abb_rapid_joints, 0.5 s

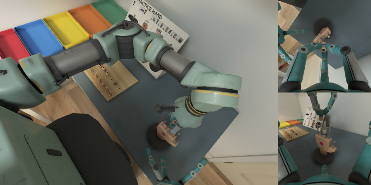R joints -26 42 -11 140 49 -11 107, 357 -147 164, 76 64 0, 56 -66 -50, 142, tips 0 -109 127, 96 55 129, -96 55 129. L joints 89 2 -76 96 -138 131 124, 421 -74 236, -1 0 -100, 20 98 0, 11, tips 0 12 146, 13 -8 146, -12 -7 146. Torso joints 363. Base. Camera 199 -54 690, 38 29 -88, 75 -65 11
T_ROB_R: MoveAbsJ [-26.4,41.6,-10.9,140.2,48.9,-11.2,107.3], vmax, fine, tool0;
T_ROB_R: g_MoveTo 142.1;
T_ROB_R: Set_thumb [0.0,-109.1,127.4];
T_ROB_R: Set_index [95.6,55.3,128.6];
T_ROB_R: Set_middle [-95.6,55.2,128.6];
T_ROB_L: MoveAbsJ [88.6,1.7,-75.8,95.6,-137.8,131.3,124.2], vmax, fine, tool0;
T_ROB_L: g_MoveTo 10.9;
T_ROB_L: Set_thumb [0.0,11.7,146.2];
T_ROB_L: Set_index [13.1,-8.2,146.0];
T_ROB_L: Set_middle [-11.5,-6.5,146.3];
Set_torso [362.7];
Set_base [0.0,0.0,0.0];

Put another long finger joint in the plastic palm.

T_ROB_R: MoveAbsJ [-26.4,41.6,-10.9,140.2,48.9,-11.2,107.2], vmax, fine, tool0;
T_ROB_R: Set_thumb [0.0,-109.2,127.3];
T_ROB_R: Set_index [95.3,55.0,128.9];
T_ROB_R: Set_middle [-95.3,55.0,128.9];
T_ROB_L: MoveAbsJ [88.3,1.9,-75.9,95.9,-137.9,131.2,124.4], vmax, fine, tool0;
T_ROB_L: g_MoveTo 0.0;
T_ROB_L: Set_thumb [1.0,5.7,143.2];
T_ROB_L: Set_index [3.1,-1.2,140.0];
T_ROB_L: Set_middle [-3.2,-3.3,142.1];
Set_base [-0.1,0.1,0.0];
